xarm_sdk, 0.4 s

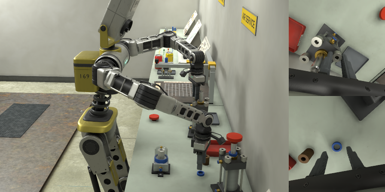R 476 -294 54, 0 0 -100, -28 -96 0, 50. L 454 147 200, 0 0 -100, -35 94 0, 24. Base. Camera 388 -1694 865, -10 93 -34, 99 11 0
right.set_servo_cartesian([475.5, -294.4, 54.2, -179.8, -0.2, -16.2])
right.set_gripper_position(385)
left.set_servo_cartesian([453.8, 147.5, 200.4, 179.9, 0.2, -159.6])
left.set_gripper_position(184)
base.move(0.0, 0.0, 0.0)

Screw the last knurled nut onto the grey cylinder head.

right.set_servo_cartesian([475.9, -294.4, 53.8, -179.8, -0.1, -16.3])
left.set_servo_cartesian([453.8, 147.5, 197.3, 179.9, 0.1, -211.3])
left.set_gripper_position(2)
